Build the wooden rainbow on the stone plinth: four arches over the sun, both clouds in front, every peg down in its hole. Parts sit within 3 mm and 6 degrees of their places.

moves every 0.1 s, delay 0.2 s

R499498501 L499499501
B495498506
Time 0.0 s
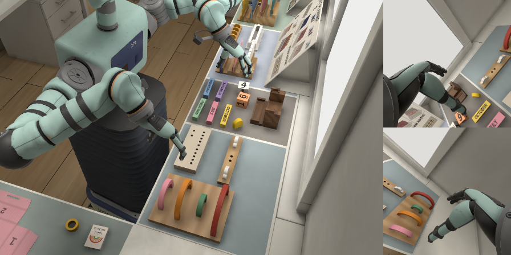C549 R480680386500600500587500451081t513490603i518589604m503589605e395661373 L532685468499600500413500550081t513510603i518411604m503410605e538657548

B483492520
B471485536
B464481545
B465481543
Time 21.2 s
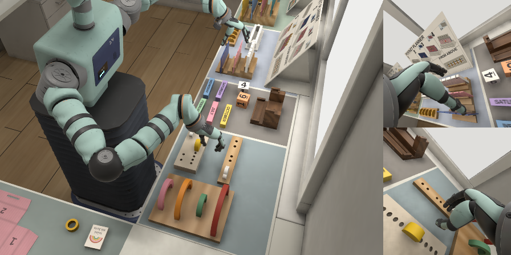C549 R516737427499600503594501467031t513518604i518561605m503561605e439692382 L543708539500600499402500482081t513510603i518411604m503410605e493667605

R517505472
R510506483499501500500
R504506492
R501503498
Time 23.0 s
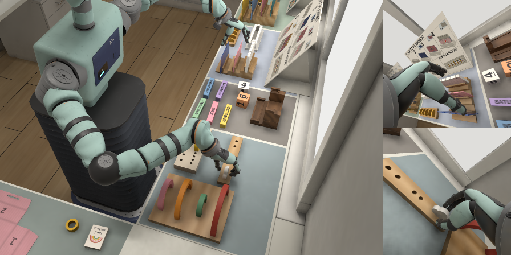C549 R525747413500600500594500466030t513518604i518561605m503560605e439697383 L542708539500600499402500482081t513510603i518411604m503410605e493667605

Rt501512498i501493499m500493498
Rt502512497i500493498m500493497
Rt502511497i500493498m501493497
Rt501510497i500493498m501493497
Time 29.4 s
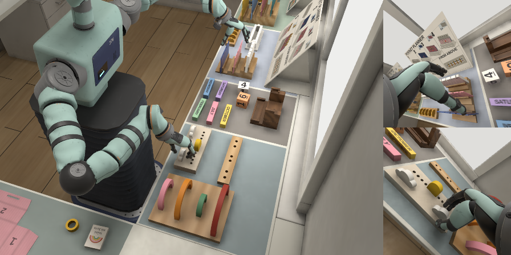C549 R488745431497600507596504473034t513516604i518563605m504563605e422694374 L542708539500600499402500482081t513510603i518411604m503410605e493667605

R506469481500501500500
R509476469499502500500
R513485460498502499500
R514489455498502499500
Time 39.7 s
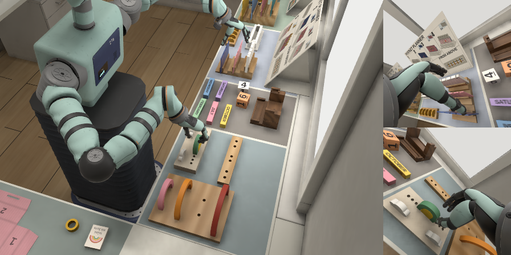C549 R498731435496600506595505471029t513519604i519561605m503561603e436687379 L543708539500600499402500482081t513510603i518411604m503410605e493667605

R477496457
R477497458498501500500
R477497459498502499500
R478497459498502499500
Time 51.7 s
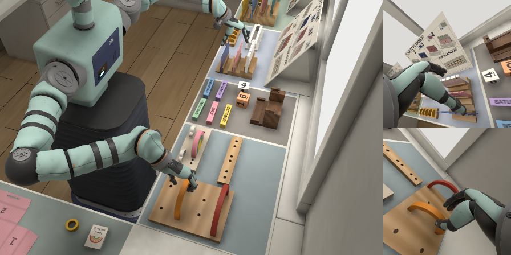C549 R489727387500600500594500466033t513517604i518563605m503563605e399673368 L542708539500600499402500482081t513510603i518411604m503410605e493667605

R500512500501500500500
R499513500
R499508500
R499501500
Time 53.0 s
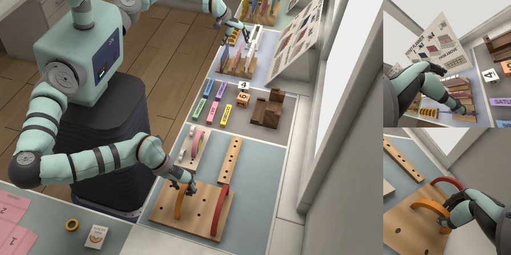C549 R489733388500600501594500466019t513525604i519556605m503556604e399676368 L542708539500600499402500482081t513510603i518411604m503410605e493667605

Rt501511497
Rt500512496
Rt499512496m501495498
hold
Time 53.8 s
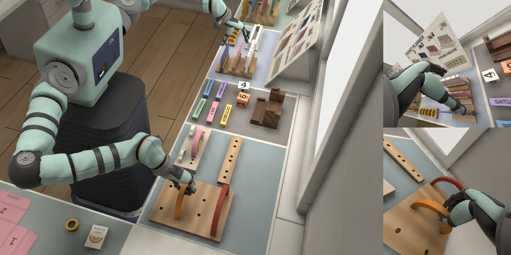C549 R489733388500600501594500466011t513529604i519553604m504553603e399676368 L542708539500600499402500482081t513510603i518411604m503410605e493667605

R501472505
R502462511
R504463523
R506470537500499501500
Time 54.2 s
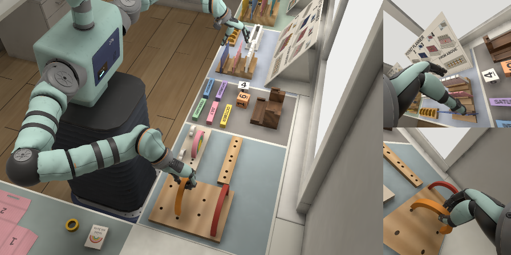C549 R490724389500600501594500465011t513529604i519553604m504553603e399673368 L542708538500600499402500482081t513510603i518411604m503410605e493667605

R509479545501499501500
R510485549
R510487549501499501500
R510487548501499501500
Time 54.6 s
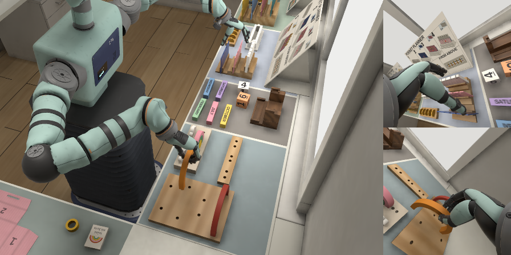C549 R494712408499600501594501466011t513529604i519553604m504553603e413671370 L543708539500600499402500482081t513510603i518411604m503410605e493667605

R510487548501499501500
R510491547
R509503543501499500500
R508516538502499500500
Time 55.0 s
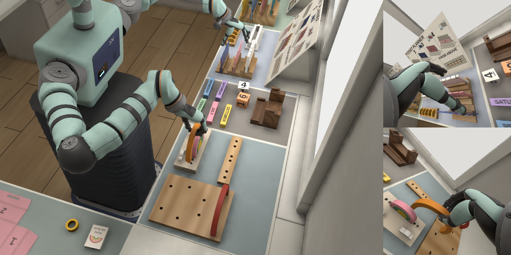C549 R499708427498600502595503467011t513529604i519553604m504553603e428670375 L542708539500600499402500482081t513510603i518411604m503410605e493667605

R505523524
R501525511
R499521503
R498513501
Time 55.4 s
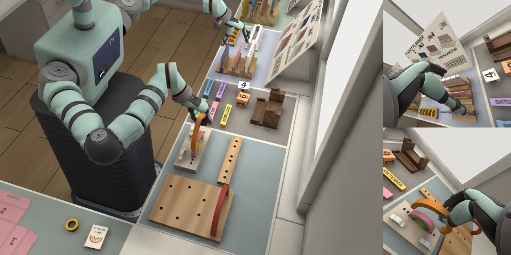C549 R503716441497600504595504468011t513529604i519553604m504553603e442673382 L543708539500600499402500482081t513510603i518411604m503410605e493667605

R498505500
hold
hold
hold
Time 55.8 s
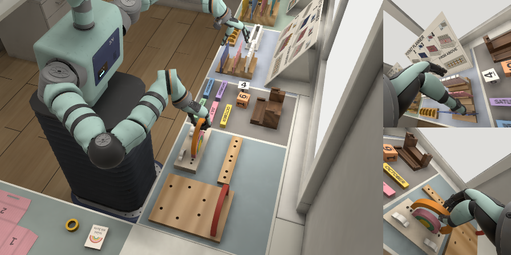C549 R503721442497600504595504468011t513529604i519553604m504553603e443678383 L542708539500600499402500482081t513510603i518411604m503410605e493667605

hold
hold
hold
R498499499
R498499498
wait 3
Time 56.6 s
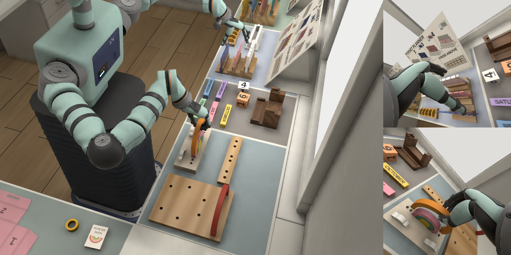C549 R502721441497600504595504468011t513529604i519553604m504553603e442678383 L543708539500600499402500482081t513510603i518411604m503410605e493667605

R497503501498502500500
R496508501497503499500
R497511501498502499500
R498512501500501500500
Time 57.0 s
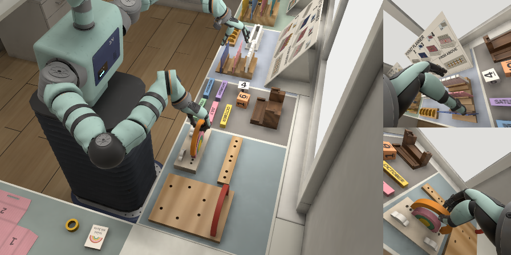C549 R502723441498600502594503466011t513529604i519553604m504553603e443678383 L542708539500600499402500482081t513510603i518411604m503410605e493667605

R498509500
R498504499
hold
hold
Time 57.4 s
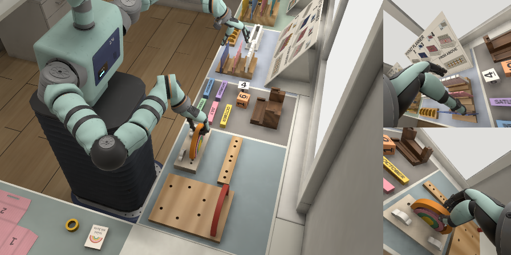C549 R502728441498600502594503465011t513529604i519553604m504553603e444681384 L543708539500600499402500482081t513510603i518411604m503410605e493667605

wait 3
R499499500
R500499500
R500500500500500499500
R499502500
R498504500
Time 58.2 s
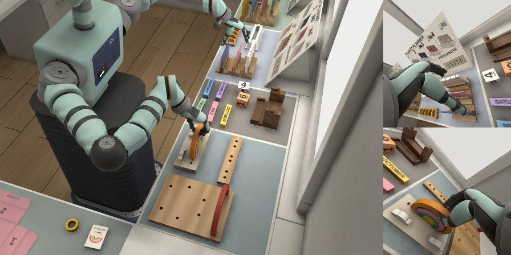C549 R502728441498600502594503465011t513529604i519553604m504553603e444681384 L543708539500600499402500482081t513510603i518411604m503410605e493667605

R499504500
R499504500
hold
R499500500
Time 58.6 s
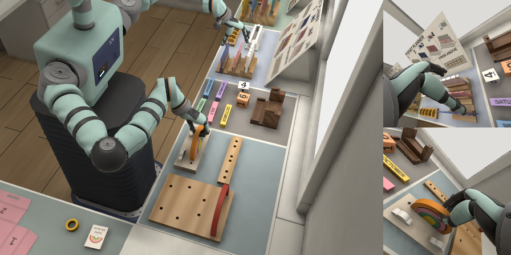C549 R502730441499600502594502465011t513529604i519553604m504553603e443683384 L543708539500600499402500482081t513510603i518411604m503410605e493667605

hold
hold
R498499500t500508498i500496499m500497499
Rt500502500i500499500m500499500
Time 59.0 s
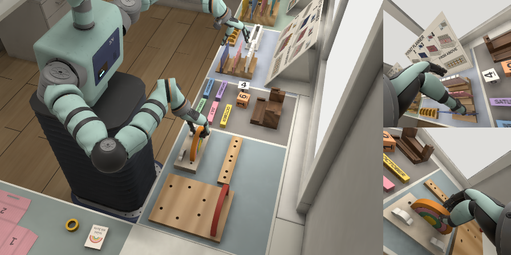C549 R502731441499600502594502465011t513529604i519553604m504553603e443684384 L542708539500600499402500482081t513510603i518411604m503410605e493667605

R499499500t500499500i500501500m500501500
R499498500t500499500i500502500m500502500
R499491500t500498500i500502500m500502500
R500484497t500498500i500503500m500503500
R503481484t500491500i500507501m500507501
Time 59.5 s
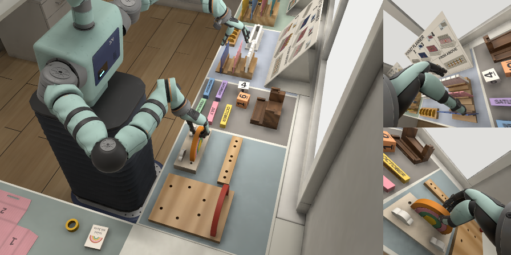C549 R502731441499600502594502465015t513527604i519554604m504554603e443683384 L543708539500600499402500482081t513510603i518411604m503410605e493667605

R506481468t500491500i499507501
R510487456t500492500i499504501
R512494450i499502500m500502501
R512496448499500499500
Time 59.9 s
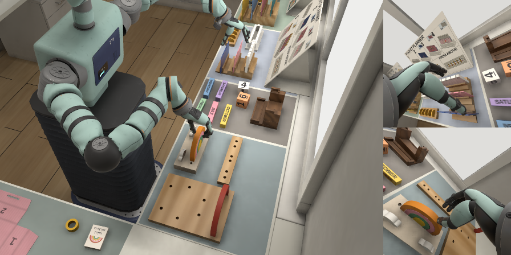C549 R504723432499600502594502465029t512519604i519561605m504561604e436679378 L543708539500600499402500482081t513510603i518411604m503410605e493667605

R512496448
R512496449
R512496449499500499500
R513496449
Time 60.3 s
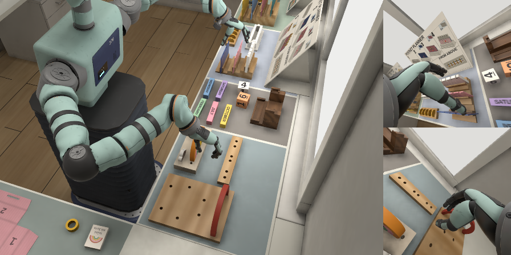C549 R510722408499600501594502465033t512517604i518562605m504562605e426679373 L542708539500600499402500482081t513510603i518411604m503410605e493667605

R513496451
R510498456
R507501465499500499500
R504504478
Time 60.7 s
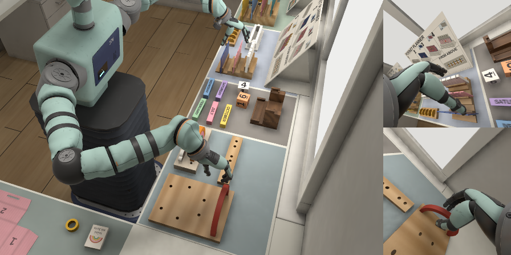C549 R515721388499600501594501465033t512517604i518562605m504562605e423679372 L542708539500600499402500482081t513510603i518411604m503410605e493667605

R501505490
R500503497
hold
hold
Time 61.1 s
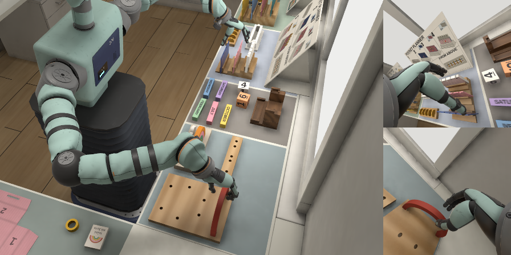C549 R517723377500600500594500466033t512517604i518562605m504562605e422680372 L542708538500600499402500482081t513510603i518411604m503410605e493667605

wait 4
R499498501
hold
R499498501
hold
hold
R499503501
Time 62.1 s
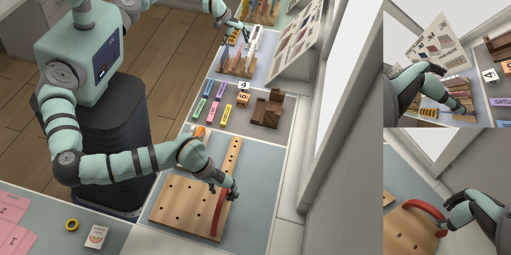C549 R517723377500600500594500465033t512517604i518562605m504562605e423681372 L542708539500600499402500482081t513510603i518411604m503410605e493667605

R499508501
R499511501
R499512501
R498508500
